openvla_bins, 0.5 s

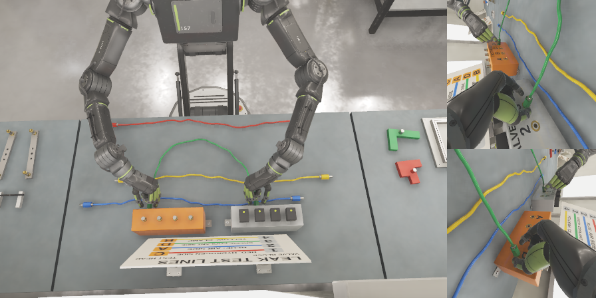R -257 188 1088, -3 90 43, 100 -1 8, 17, tips 15 24 124, 15 70 126, 7 43 70, -10 41 62, -22 40 56. L 113 177 1091, 5 90 43, 100 -2 -8, 17, tips 16 -24 124, 15 -70 126, 7 -43 68, -10 -40 62, -22 -39 57. Base. Camera 1140, -1 -39 -92

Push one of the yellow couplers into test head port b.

116 95 107 127 147 177 45 128 128 128 128 128 128 128 128 130 128 128 130 128 128 130 152 94 106 126 109 79 45 128 128 128 128 129 128 128 128 130 128 128 130 128 129 130 128 128 128
